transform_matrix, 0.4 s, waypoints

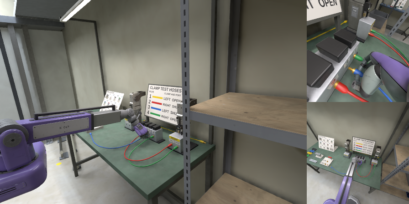R 774 133 34, 31 28 -91, 20 -95 -22, 0, tips 17 35 105, 19 59 104, 7 32 69, -8 29 63, -17 31 55. Base. Camera 223 -861 586, 53 82 -24, 83 -55 -6
matrix: 0.931 0.199 0.307 0.774 0.114 -0.955 0.275 0.133 0.348 -0.221 -0.911 0.034; gripper: 0.000; thumb: 0.017 0.035 0.105; index: 0.019 0.059 0.104; middle: 0.007 0.032 0.069; ring: -0.008 0.029 0.063; little: -0.017 0.031 0.055
base: 0.000 0.000 0.000

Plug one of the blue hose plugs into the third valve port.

matrix: 0.934 0.177 0.310 0.784 0.092 -0.958 0.271 0.136 0.345 -0.224 -0.912 0.035; thumb: 0.019 0.044 0.098; index: 0.021 0.049 0.097; ring: -0.009 0.029 0.062; little: -0.016 0.031 0.056
